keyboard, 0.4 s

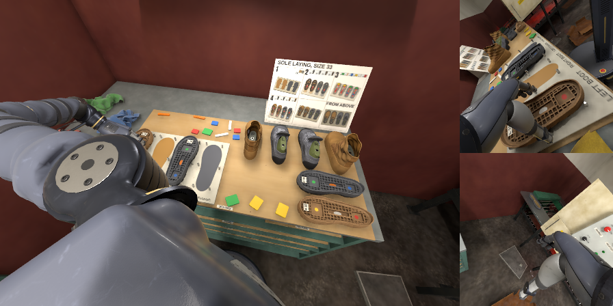R 561 277 -106, 0 100 0, 94 0 34, 96, tips 15 -12 123, 21 106 124, 4 106 125, -13 107 122, -28 104 102. L -430 574 441, 1 100 1, -98 1 21, 95, tips 15 8 124, 22 -101 126, 4 -101 125, -12 -102 122, -28 -102 104. Base. Head 45 53. Camera 641, 0 80 60, 100 0 0

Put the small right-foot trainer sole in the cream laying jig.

L> d10 r70 w1 q1 x1
